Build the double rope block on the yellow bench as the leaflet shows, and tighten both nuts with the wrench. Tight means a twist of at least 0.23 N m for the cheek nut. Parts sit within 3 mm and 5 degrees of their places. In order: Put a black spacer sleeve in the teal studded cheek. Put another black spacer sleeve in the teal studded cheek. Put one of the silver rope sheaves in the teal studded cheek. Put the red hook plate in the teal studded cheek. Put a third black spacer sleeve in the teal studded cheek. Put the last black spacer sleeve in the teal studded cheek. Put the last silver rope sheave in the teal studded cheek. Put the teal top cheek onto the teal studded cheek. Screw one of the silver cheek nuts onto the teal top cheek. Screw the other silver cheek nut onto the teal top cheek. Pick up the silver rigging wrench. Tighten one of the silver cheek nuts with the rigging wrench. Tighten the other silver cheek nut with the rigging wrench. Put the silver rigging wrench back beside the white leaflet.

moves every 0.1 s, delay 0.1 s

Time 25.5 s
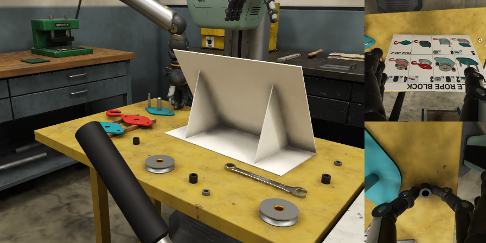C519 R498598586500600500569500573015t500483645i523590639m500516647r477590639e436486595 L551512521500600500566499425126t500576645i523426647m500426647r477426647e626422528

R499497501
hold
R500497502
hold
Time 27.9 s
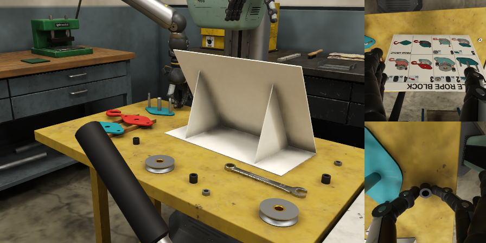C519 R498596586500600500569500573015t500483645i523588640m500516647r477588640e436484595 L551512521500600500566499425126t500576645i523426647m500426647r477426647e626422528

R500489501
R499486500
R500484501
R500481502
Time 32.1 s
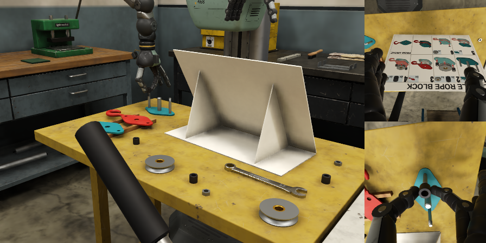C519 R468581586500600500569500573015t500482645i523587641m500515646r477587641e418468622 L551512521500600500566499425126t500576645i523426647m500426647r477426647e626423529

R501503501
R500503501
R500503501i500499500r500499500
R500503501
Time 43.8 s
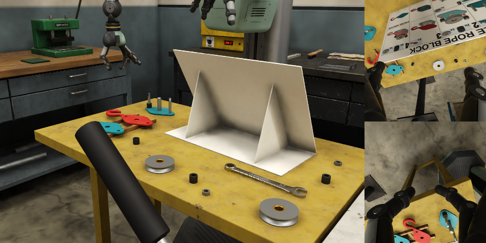C519 R430567623500600500589500547032t500474645i523600631m500524647r477600632e443465688 L523511496495600504540505409126t500576645i523397629m500426647r477398629e602426480

L499497492505498506500e515515495
L499498492506498507500
L498498492506498507500e515521493
L497499491506499507500
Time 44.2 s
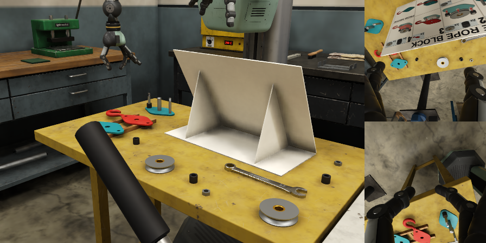C519 R430567623500600500589500547032t500474645i523600631m500524647r477600632e443465688 L522510493486598512542517411126t500576645i523398629m500426647r477398629e609434478

L497500492507500508500e513525492
L495501494508500508500
L494502495508501509500
L492504495508502509500
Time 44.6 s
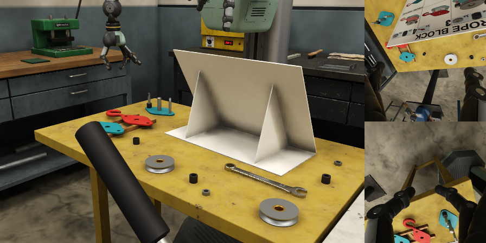C519 R430567623500600500589500547032t500474645i523600631m500524647r477600632e443465688 L519510490474594523540531414126t500576645i523398629m500426647r477398629e615446474

L489504497508504509500e501533488
L487505500508505509500e497535487
L485506503508506509500e493535486
L483507505508507508500e487535485
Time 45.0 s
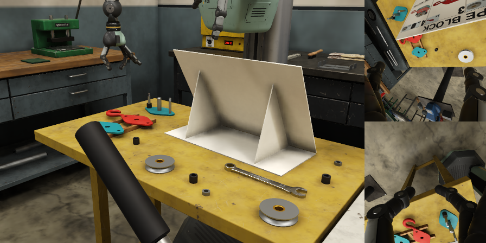C519 R430567623500600500589500547032t500474645i523600631m500524647r477600632e443465688 L514512489464586536530547417126t500576645i523398629m500426647r477398629e616461469

L481507508507509508500e482533485
L479507511506510508500
L476506513505511508500e472527485
Re500498498 L475506516504512507500e467525485
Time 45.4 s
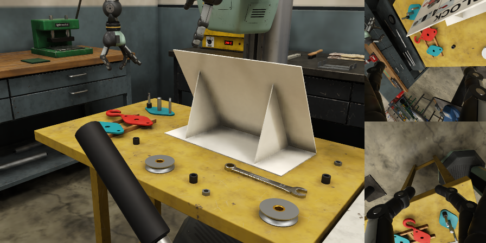C519 R430567623499600500589500546032t500474645i523600631m500524647r477600632e443465689 L505515492459576551512559420126t500576645i523398629m500426647r477398629e609475463

L475505518502513506500e464519487
L471504523501516506500e455514486
L473504523500515505500e457507489
Re499502499 L475505521498515504500e458502492
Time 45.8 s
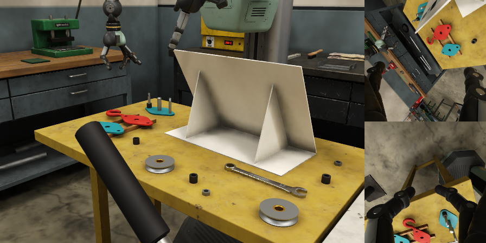C519 R430566623499600500589500547032t500474645i523600631m500524647r477600632e443465688 L493517500464570562490563423126t500576645i523398629m500426647r477398629e594483457

L477504521496515504500e457496493
L479503520494515503500e456490496
L482503518493514502500e459484498
L484504515491514502500e461480501
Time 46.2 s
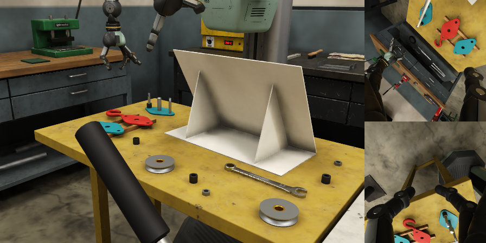C519 R430567623500600500589500546032t500474645i523600631m500524647r477600632e443465689 L483520509475572565469558425126t500576645i523398629m500426647r477398629e575481454

L485503511490513501500e462477503
L486502508489512501500e463473507
L488502504488512501500e467470509
L490502500487511500500e470468511
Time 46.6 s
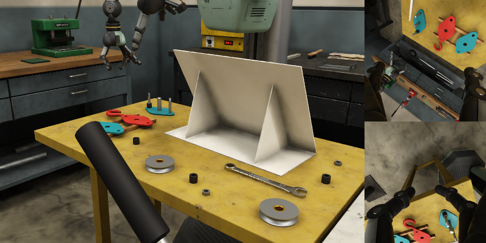C519 R430567623500600500589500546032t500474645i523600631m500524647r477600632e443465689 L476522513487580558452546425126t500576645i523398629m500426647r477398629e559471455

L491500496487509500500e474468513
L492498491486508500500e477467514
L494497488486507500500e480467516
L495495486487506499500e484469516
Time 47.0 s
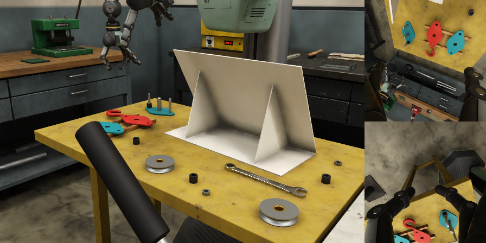C519 R430567623500600500589500546032t500474645i523600631m500524647r477600632e443465689 L472522511495590542441531426126t500576645i523398629m500426647r477398629e548457461

L495493483487505499500e485470517
L496491482487504500500e488471518
L497491482488503500500e491474517
L499490482488503500500
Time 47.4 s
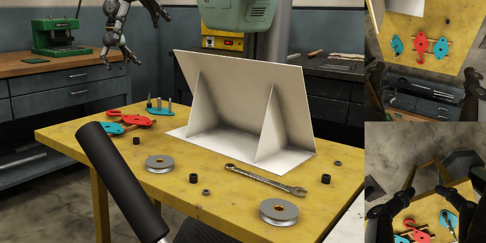C519 R430567623500600500589500547032t500474645i523600631m500524647r477600632e443465689 L469520503499597525435518426126t500576645i523398629m500426647r477398629e543444468

L499489483489502500500e493479516
L500489484491501500500
L500489486492501500500e496483514
L501491488493501499500
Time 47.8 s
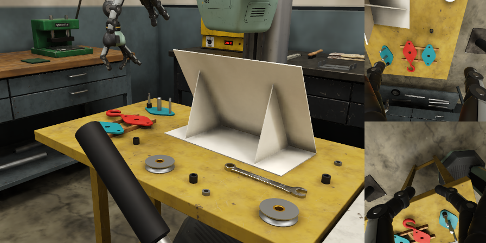C519 R430567623500600500589500547032t500474645i523600631m500524647r477600632e443465689 L468516495499600509433506426126t500576645i523398629m500426647r477398629e542435474

L501492490495501500500
L501494493496501500500e498492507
L502496495
L502498498499500500500
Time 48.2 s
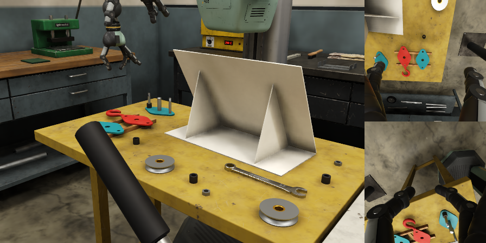C519 R430567623500600500589500547032t500474645i523600631m500524647r477600632e443465689 L468513490500600501431500427126t500576645i523398629m500426647r477398629e541430478

hold
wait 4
L502500499
hold
hold
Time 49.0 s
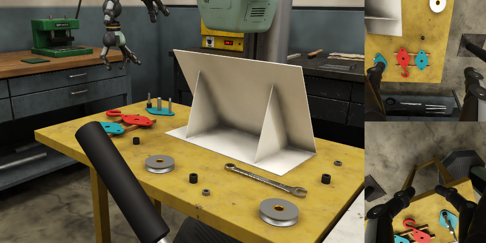C519 R430567623500600500589500547032t500474645i523600631m500524647r477600632e443465689 L468512490500600500431500427126t500576645i523398629m500426647r477398629e541429478

hold
L501503500t500496500m500504500
L501507501t500493500m500508500e497499502
L501512501t500490500m500510500
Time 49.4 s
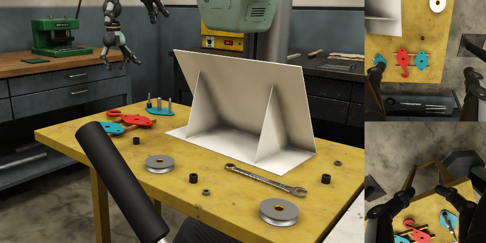C519 R430567623500600500589500547032t500474645i523600631m500524647r477600632e443465689 L468514489500600500431500427126t500574645i523398629m500428647r477398629e541429478

L501516502t500489500m500510500
L501521503t500491500m500510500
L501525503t500492500m500511500
L500530503t500494500m500511500
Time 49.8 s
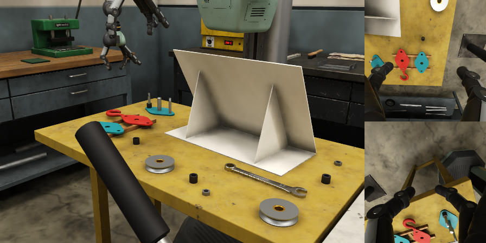C519 R430567623500600500589500547032t500474645i523600631m500524647r477600632e443465689 L467522491500600500431500427103t500562646i523398629m500441647r477398629e540432477

L500533504t500494500m500511500
L500536505t500494499m500511500e488515496
L500535505t500493499m500511500
L501534504t500492499m500511500
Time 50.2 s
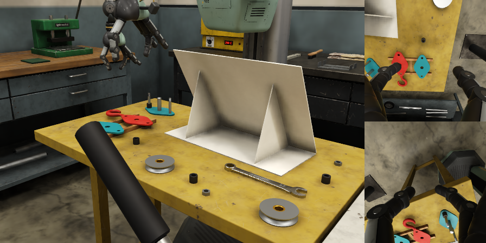C519 R430567623500600500589500547032t500474645i523600631m500524647r477600632e443465689 L467537492500600500431500427083t500555645i523398629m500454647r477398629e536438474

L502534503t500491500m500512500e490523493
L502534503t500491500m500512500
L502534503t500491500m500512500e490530492
L501535503t500491500m500507500
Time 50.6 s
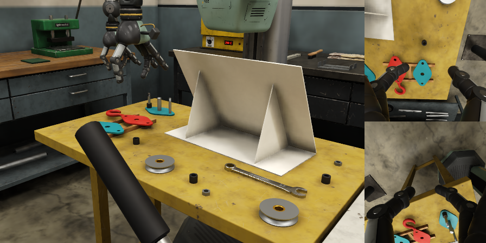C519 R430567623500600500589500547032t500474645i523600631m500524647r477600632e443465689 L467552494500600500431500427061t500546645i523398629m500467647r477398629e531447472

L501536502t500491500m500506500
L501535502t500490500m500504500
L501534502t500489500
L501533501t500488500
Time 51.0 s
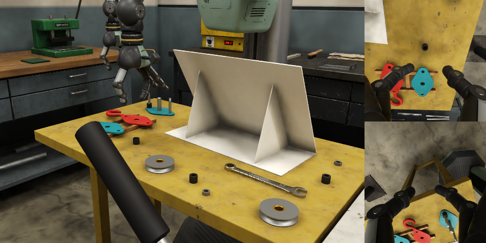C519 R430567623500600500589500547032t500474645i523600631m500524647r477600632e443465689 L467569495500600500431500427044t500537645i523398629m500475647r477398629e527458470

L501532501t500497499m500507498
L501531501t500490497i500502502m500518494r500502502
L501526500t500498500i500500499m500499500r500500499e495525499
L501521500t500497500m500499500
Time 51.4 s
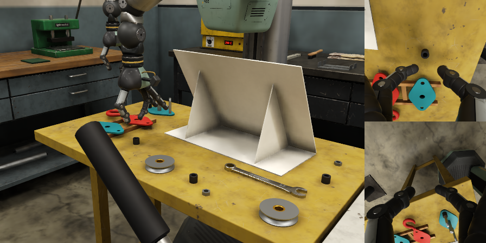C519 R430567623500600500589500547032t500474645i523600631m500524647r477600632e443465689 L466583495500600500431500427025t500528644i523398630m500485644r477398630e523467470

L501518500t500499501m500490503
L501513501i500496496r500496496
L502509500i500496496r500496496
L502504500i500496496r500496496
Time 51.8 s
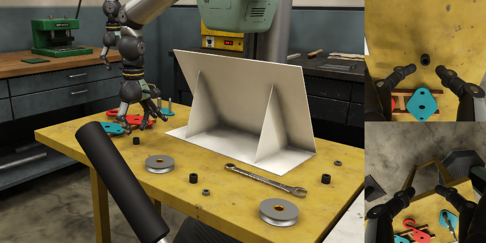C519 R430567623500600500589500547032t500474645i523600631m500524647r477600632e443465689 L466590495500600500431500427031t500526645i523401632m500477646r477401632e522474470

L502501500
hold
hold
L501501500i500496496r500496496
L501504500
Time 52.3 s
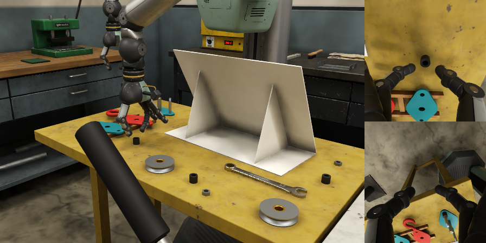C519 R430567623500600500589500547032t500474645i523600631m500524647r477600632e443465689 L467591495500600500431500427032t500526645i523401633m500476647r477402633e522475470

L501507500
L501508500i500496496
L501509499r500496496
L501509499
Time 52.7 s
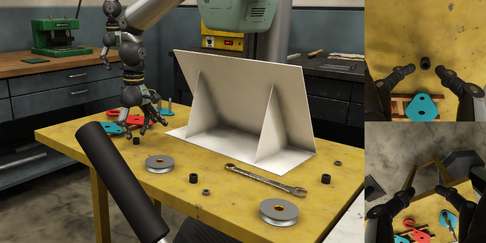C519 R430567623500600500589500547032t500474645i523600631m500524647r477600632e443465689 L467594495500600500431500427032t500526645i523402633m500476647r477402633e521477470

L501508500
L501506500i500496496
L500504500r500496496
L500503501
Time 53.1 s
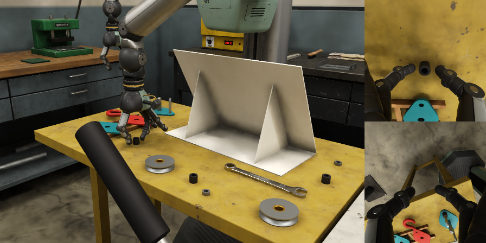C519 R430567623500600500589500547032t500474645i523600631m500524647r477600632e443465689 L466598495500600500431500427032t500526645i523402633m500476647r477402633e521480470

L501502501
Li500496496
Lr500496496
hold
Lt500499500i500495496m500501500r500495496
Lt500496500m500505500
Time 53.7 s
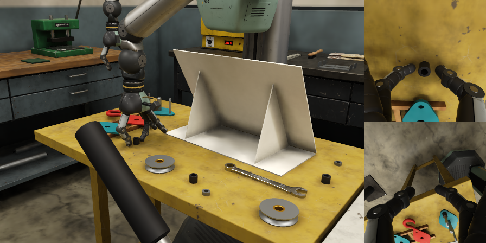C519 R430567623500600500589500547032t500474645i523600631m500524647r477600632e443465689 L466599495500600500431500427031t500526645i523402634m500476646r477403634e520480471

hold
Lt500496500
Lt500496500m500505500
Lt500496500
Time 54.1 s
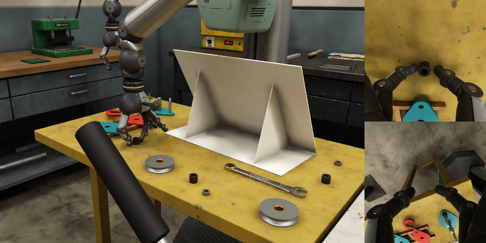C519 R430567623500600500589500547032t500474645i523600631m500524647r477600632e443465689 L466599495500600500431500427025t500523645i523399630m500481646r477399630e520480471

Lt500496500m500505500
Lt500496500m500505500
Lt500496500m500505500
L502500500t500498500m500503499
L502499500t500496498i500502502m500506497r500502502
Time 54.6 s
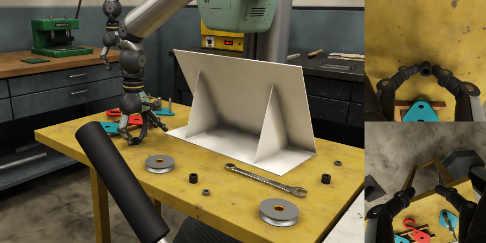C519 R430567623500600500589500547032t500474645i523600631m500524647r477600632e443465689 L466599495500600500431500427017t500519645i523398630m500484647r477398630e520480471

L502497500i500504504r500504504
L501495500t500495498i500506505m500508497r500506505
L501494500i500505504m500507498r500505504
L501494500i500504503r500504503
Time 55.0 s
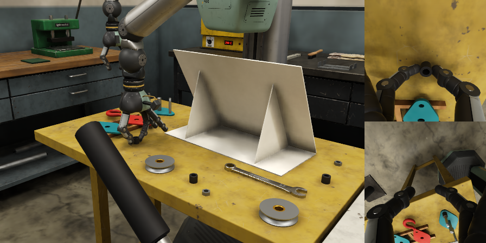C519 R430567623500600500589500547032t500474645i523600631m500524647r477600632e443465689 L466598495500600500431500427016t500519644i523402633m500485646r477402633e521480470

L501495500i500503503r500504503
L501497500i500504502
Lr500503502
Li500501500
